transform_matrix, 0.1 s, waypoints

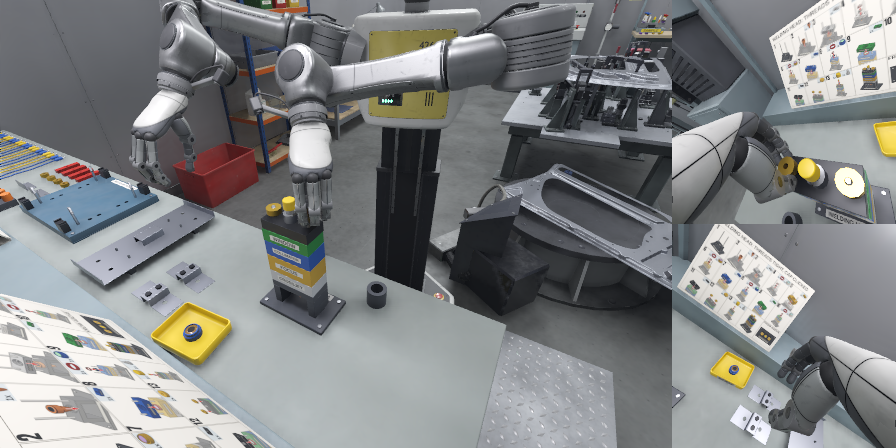R 605 -404 295, 0 0 -100, 97 -26 0, 46, tips 13 19 134, 25 82 135, 6 82 135, -11 82 131. L 630 -117 259, 0 0 -100, -91 -42 0, 21, tips 16 -32 134, 25 -70 135, 7 -69 136, -11 -63 132. Base. Camera 1070 83 570, -78 -26 -57, -30 95 -4
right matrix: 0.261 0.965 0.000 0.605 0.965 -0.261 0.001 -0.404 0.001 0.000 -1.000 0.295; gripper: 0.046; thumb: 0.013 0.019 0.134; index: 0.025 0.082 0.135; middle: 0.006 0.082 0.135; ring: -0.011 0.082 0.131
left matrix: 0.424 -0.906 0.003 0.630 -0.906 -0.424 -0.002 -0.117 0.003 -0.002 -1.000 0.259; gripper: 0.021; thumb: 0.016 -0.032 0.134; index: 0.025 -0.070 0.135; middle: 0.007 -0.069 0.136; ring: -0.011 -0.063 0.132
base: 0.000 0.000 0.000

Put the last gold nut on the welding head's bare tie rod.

right matrix: 0.267 0.964 0.002 0.605 0.964 -0.267 0.000 -0.404 0.001 0.002 -1.000 0.295; gripper: 0.047; index: 0.025 0.081 0.135; ring: -0.011 0.082 0.132
left matrix: 0.424 -0.906 0.003 0.629 -0.906 -0.424 -0.001 -0.118 0.002 -0.002 -1.000 0.255; gripper: 0.007; thumb: 0.018 -0.053 0.127; index: 0.024 -0.057 0.131; middle: 0.007 -0.060 0.132; ring: -0.011 -0.064 0.132
base: 0.000 -0.001 0.000
